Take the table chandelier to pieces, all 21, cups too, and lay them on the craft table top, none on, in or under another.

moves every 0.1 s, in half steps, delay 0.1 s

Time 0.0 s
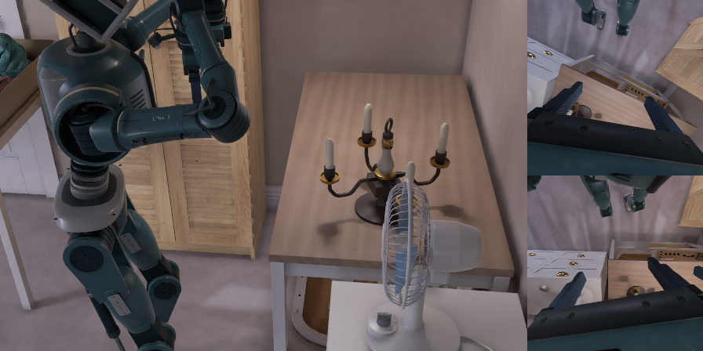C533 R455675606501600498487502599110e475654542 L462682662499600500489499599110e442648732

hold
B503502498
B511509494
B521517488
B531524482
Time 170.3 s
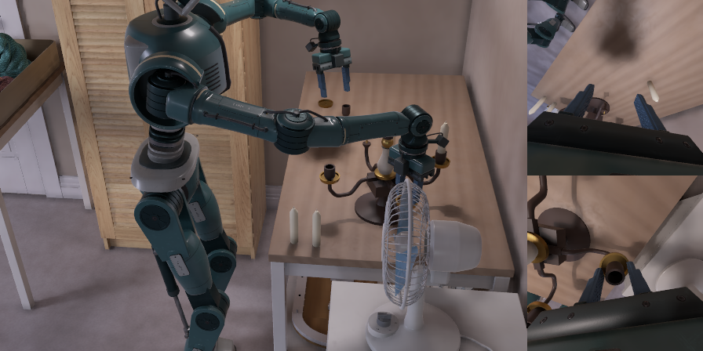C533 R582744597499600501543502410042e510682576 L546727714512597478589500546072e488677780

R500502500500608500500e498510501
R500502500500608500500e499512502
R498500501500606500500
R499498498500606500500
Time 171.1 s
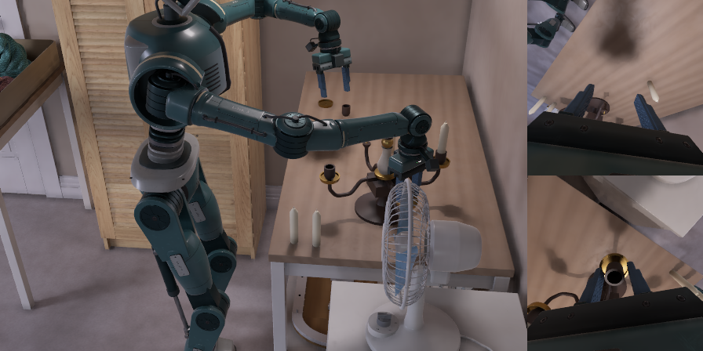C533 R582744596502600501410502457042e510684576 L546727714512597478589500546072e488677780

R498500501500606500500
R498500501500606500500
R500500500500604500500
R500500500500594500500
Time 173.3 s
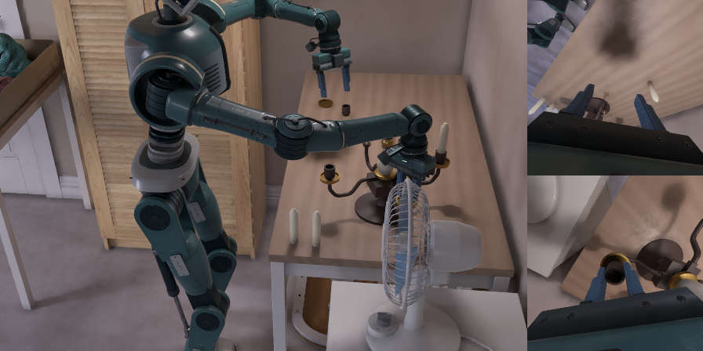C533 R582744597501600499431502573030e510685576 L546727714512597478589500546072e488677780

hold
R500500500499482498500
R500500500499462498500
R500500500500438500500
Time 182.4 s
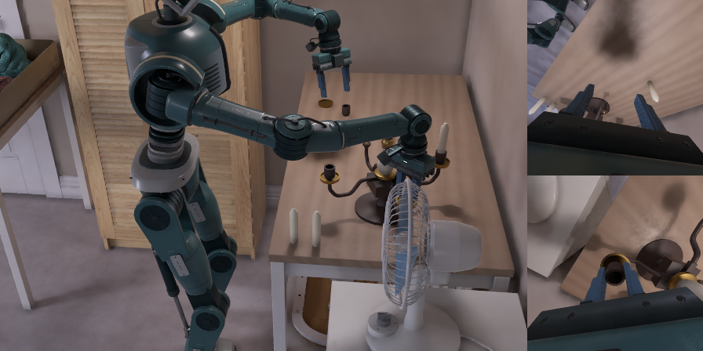C533 R582744597502600499431502573030e510685576 L546727714512597478589500546072e488677780

hold
R499496498500500500506
R499496498
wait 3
R499496498500484500500
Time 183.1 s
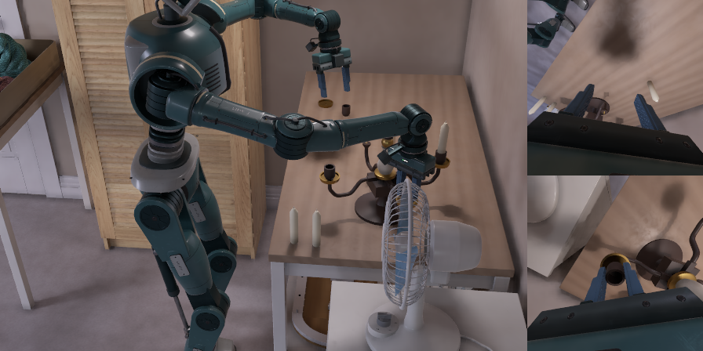C533 R582743597501600499431502572029e510685576 L546727714512597478589500546072e488677780

R499496498500462500500
R499496498500438500500
R499496498500416500500
R499496498500404500500
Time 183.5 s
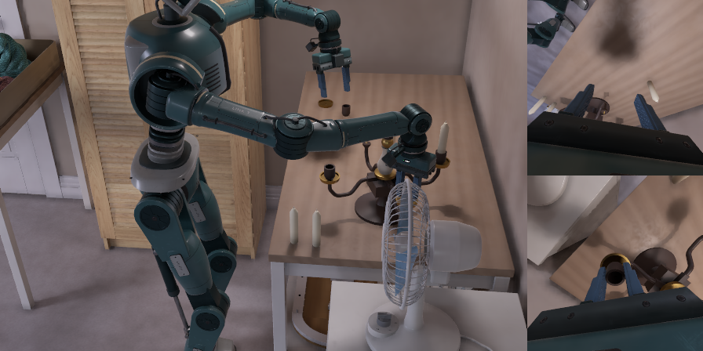C533 R582743597502600499411502546029e510684576 L546727714512597478589500546072e488677780

R499498498500396500500
R500498500500394500500
R500498500500392500500
R500498500500394500500
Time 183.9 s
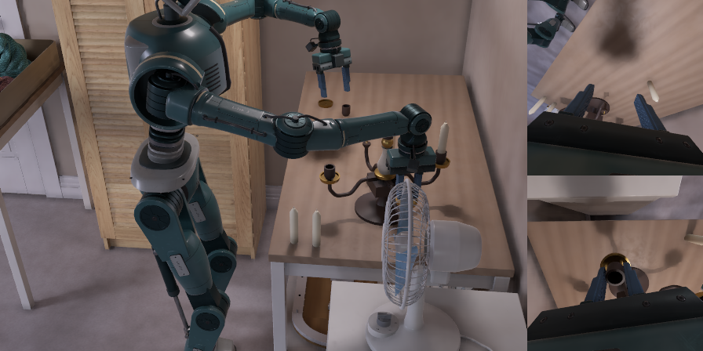C533 R582743597502600501404502471029e510684575 L546727714512597478589500546072e488677780

R500498500500396500500
R500498500500394500500
R500498500500392500500
R500498500500392500500
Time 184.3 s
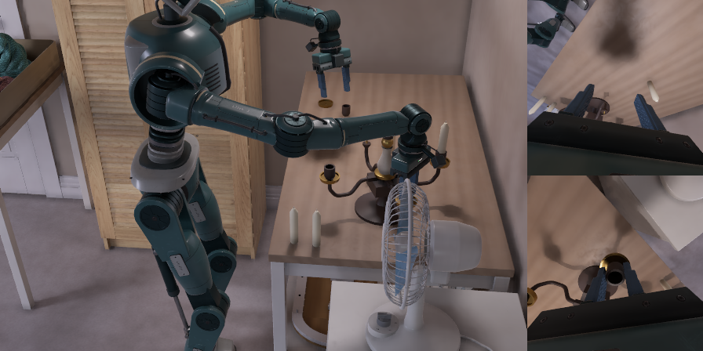C533 R582743597501600502452502413029e510683575 L546727714512597478589500546072e488677780

R499498498498394501500
R499498498498394501500
R499498498500394500500
R501500498500392500500
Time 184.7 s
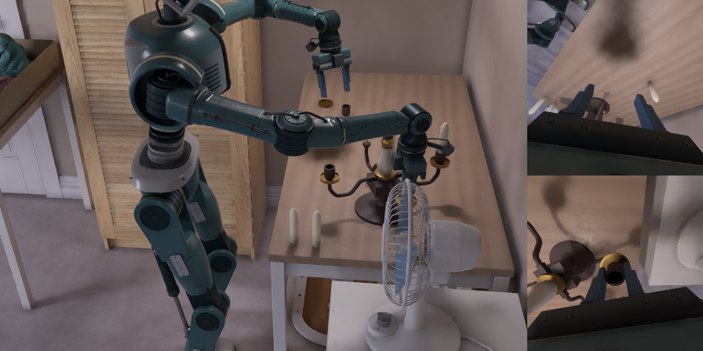C533 R582743597499600502527502404029e510682575 L546727714512597478589500546072e488677780

R501500496498392499500
R500500500500392500500
R498500501500394500500
R500500500500396500500
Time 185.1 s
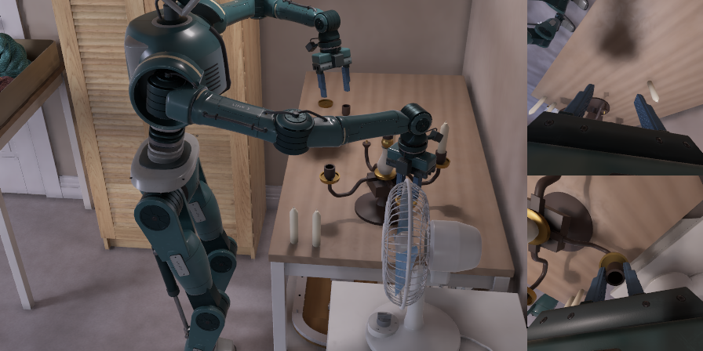C533 R582743597498600501588502452029e510682575 L546727714512597478589500546072e488677780

R499500498500394500500
R499498498500394500500
R499498498500394500500
R500500500500394500500
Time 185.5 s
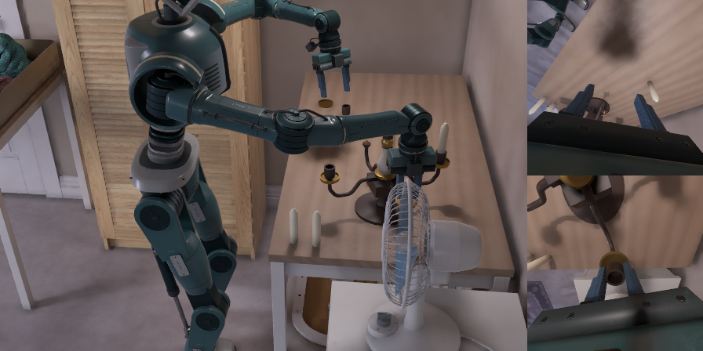C533 R582743597498600499596502527029e510681575 L546727714512597478589500546072e488677780

R499500502500392500500
R499500502500394500500
R500500500500396500500
R500500500500406500500
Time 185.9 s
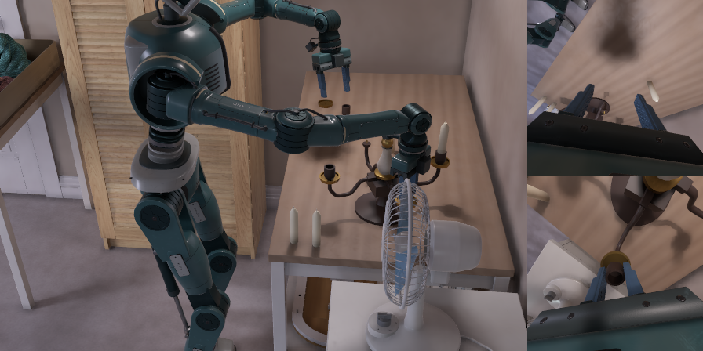C533 R582743597499600498557502582029e510681575 L546727714512597478589500546072e488677780

R500500500500420500500
R500500500500444500500
R502498499500462500500
R500498500500480500500
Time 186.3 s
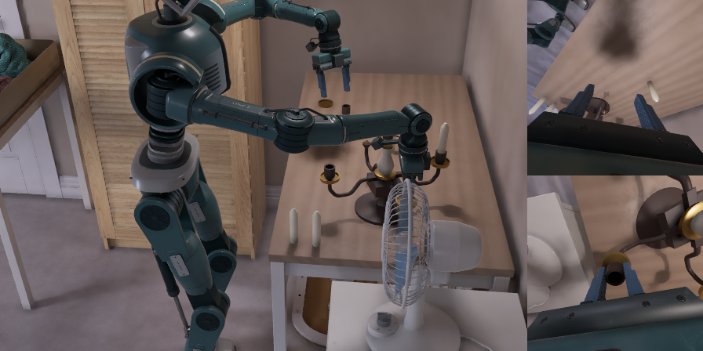C533 R582743597500600498499502600029e510680575 L546727714512597478589500546072e488677780

hold
R500500500
hold
hold
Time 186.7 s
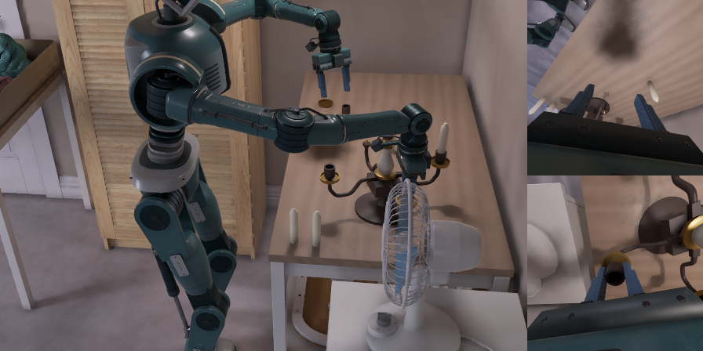C533 R582743597500600499494502600029e510680575 L546727714512597478589500546072e488677780

R500488500
R500478500
R500474500
R500478500
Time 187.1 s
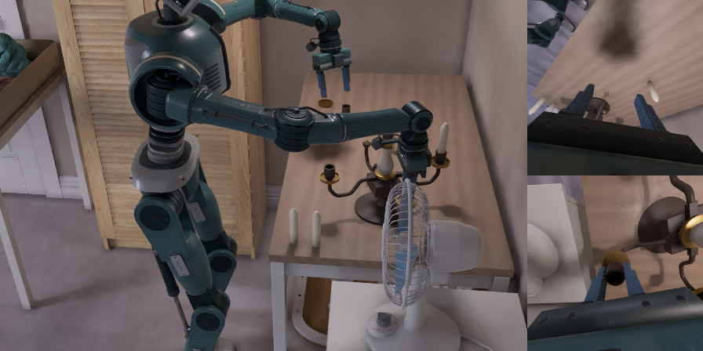C533 R582740597500600498494502600029e510679575 L546727714512597478589500546072e488677780

R500486500
hold
hold
hold
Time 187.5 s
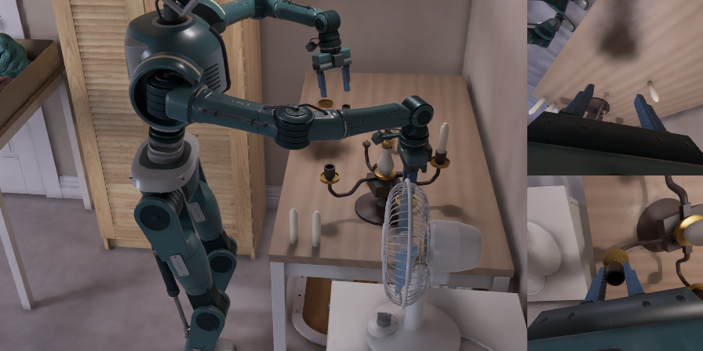C533 R582738597500600499494502600029e511678574 L546727714512597478589500546072e488677780

R498490501
R496480501
R490472503
R483470505500502500500
R465474510500504500500
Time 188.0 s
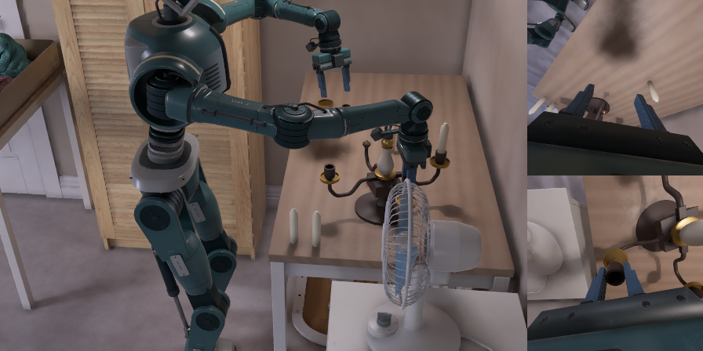C533 R580734597501600498494502600029e509676571 L546727714512597478589500546072e488677780

R448482514500504500500
R429490520500504500500
R414496526501506502500
R407500530501506502500
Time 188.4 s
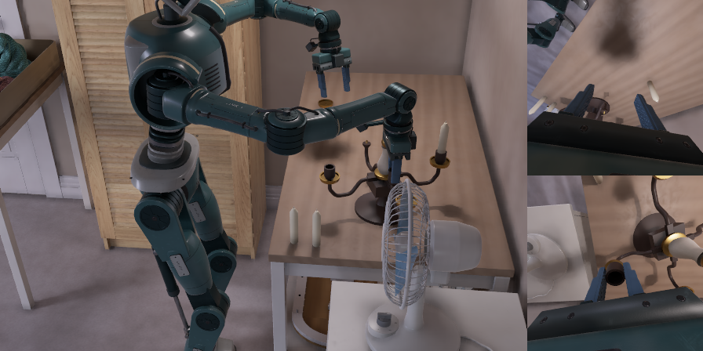C533 R570730600501600498496502600029e505675563 L546727714512597478589500546072e488677780

R403500533501506502500
R407502538501508502500
R409504546501508502500
R413504553501506502500
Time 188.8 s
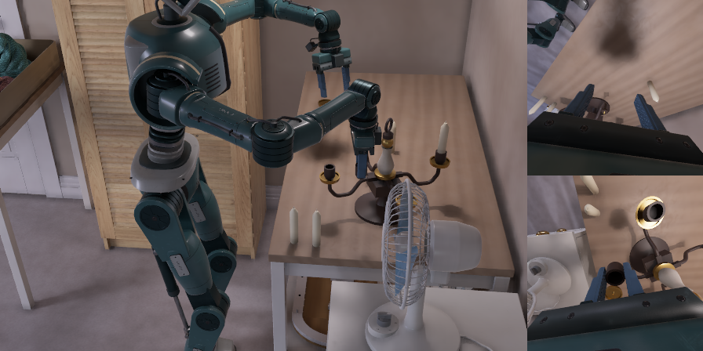C533 R548730608501600498502502600029e498677552 L546727714512597478589500546072e488677780

R414506557501504502500
R418508558501506502500
R421506559501506502500
R421506561501506502500
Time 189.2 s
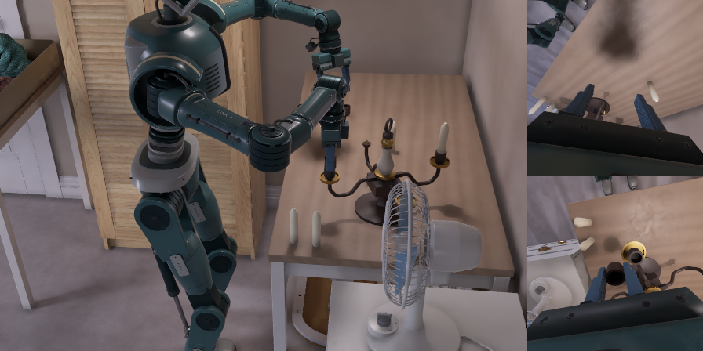C533 R532731619501600498506502600029e498678552 L546727714512597478589500546072e488677780

R425510558500504500500
R431520552500504500500
R443534543501504502500
R464558527
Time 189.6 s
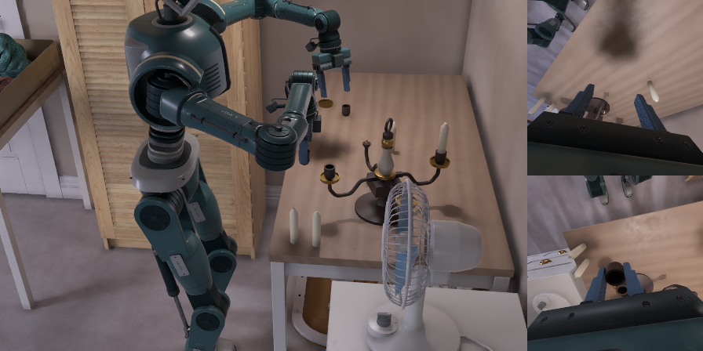C533 R517734631501600498510502600029e501681557 L546727714512597478589500546072e488677780

R484578511
R497584505
R499586504
R501578502
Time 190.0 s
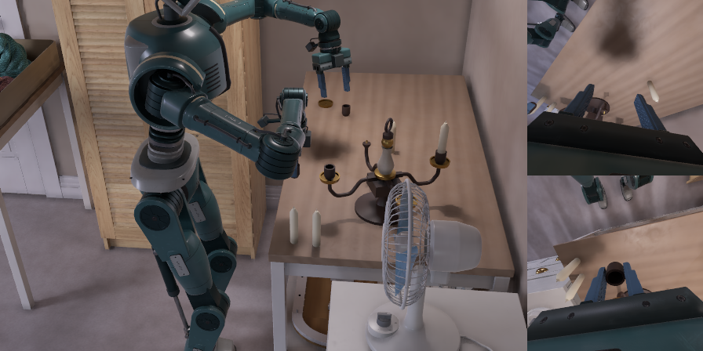C533 R512751635500600498511502599029e501691561 L546727714512597478589500546072e488677780

R502566499
R500558500
R498550501
R500540500
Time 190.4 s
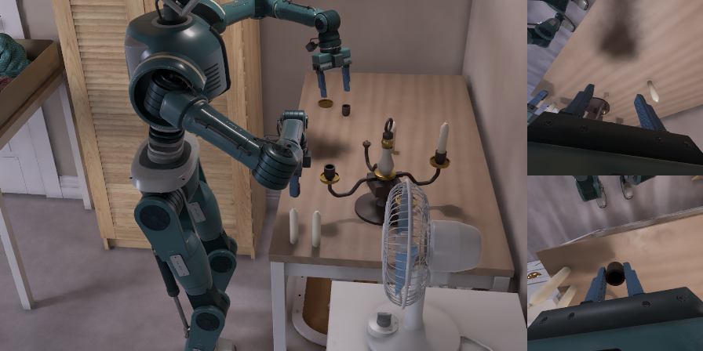C533 R512765635500600498511502599029e499698562 L546727714512597478589500546072e488677780

R499534498
R499524498
R499516498
R500510500
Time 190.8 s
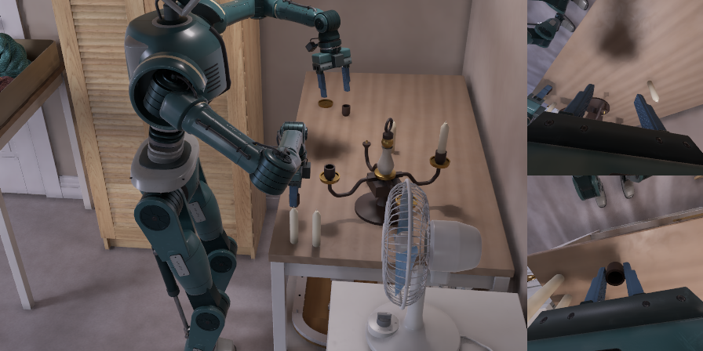C533 R512772635500600498511502599029e498700562 L546727714512597478589500546072e488677780

hold
hold
hold
R499504498
R499510498
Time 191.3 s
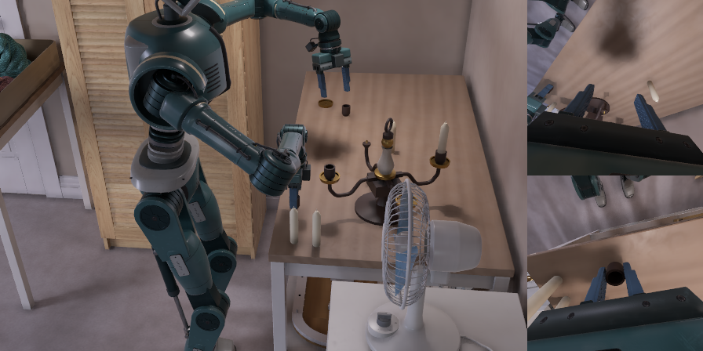C533 R512773635500600498511502599029e498700563 L546727714512597478589500546072e488677780

R499514498
R500514500
R501512502
R501508502
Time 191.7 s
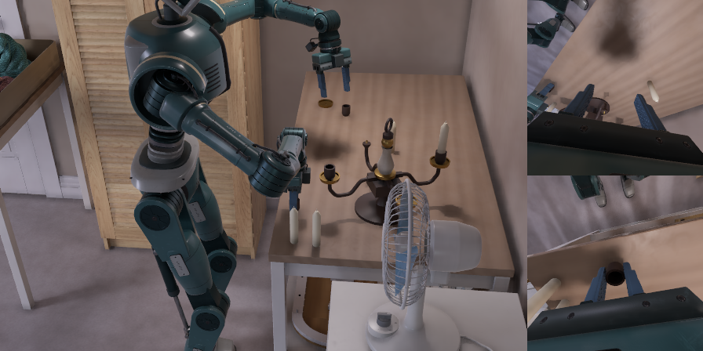C533 R512776634500600498511502599029e498702563 L546727714512597478589500546072e488677780

R500504500
hold
hold
hold
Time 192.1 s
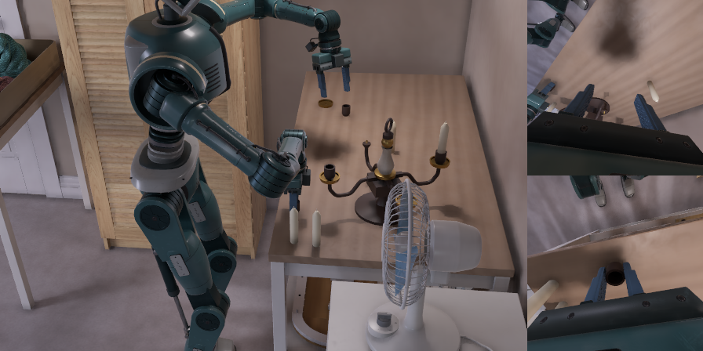C533 R512777634500600498511502599029e498702563 L546727714512597478589500546072e488677780

R500502500
R500504500
R499504502
hold
hold
